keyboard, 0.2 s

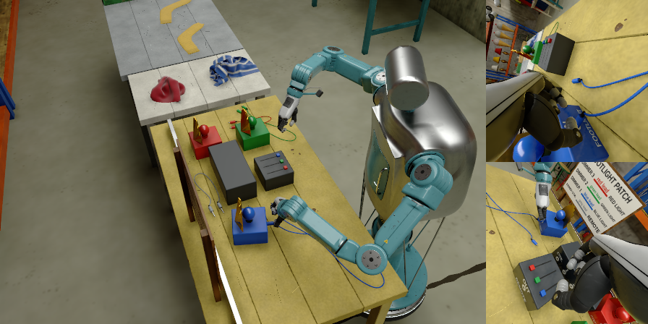R 117 1126 1288, 0 100 0, -67 0 -74, 13, tips 17 27 107, 17 67 108, 6 44 74. L 44 1289 965, -39 92 -1, 2 -1 -100, 12, tips 18 -28 106, 17 -66 108, 7 -43 74. Base. Camera 2159, -4 71 70, 100 6 0

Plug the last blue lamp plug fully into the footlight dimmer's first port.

L> d1 r35 x1 thumb 0 -2 0 index 0 1 0
